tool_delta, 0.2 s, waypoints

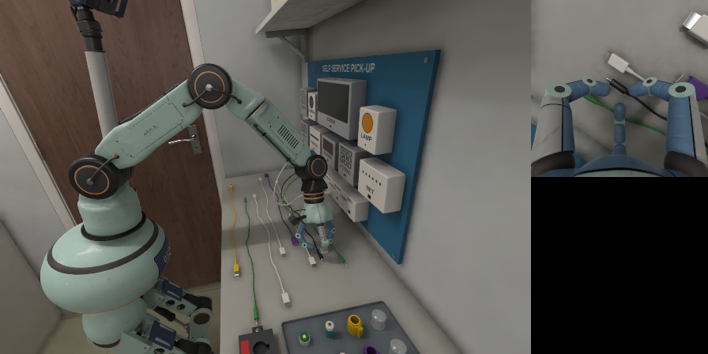R 116 520 576, 4 94 -33, -11 34 94, 29, tips 0 -23 133, 20 11 132, -20 12 133. Base. Camera 539, -4 42 91, 100 9 0

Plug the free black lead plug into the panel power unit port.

R500503506500500500499t500500499i500500500m500500500 B500500500
